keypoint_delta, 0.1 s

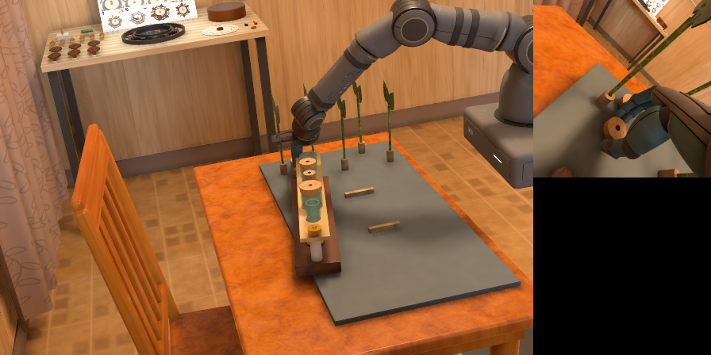R -8 810 1718, -6 100 0, -10 -1 99, 37, tips 13 15 105, 18 64 105, 3 65 105. Base. Camera 845, -5 43 90, 99 11 0

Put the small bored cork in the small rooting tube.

R501507502500498501500500492t500503500i500498500m500499500 B500500500
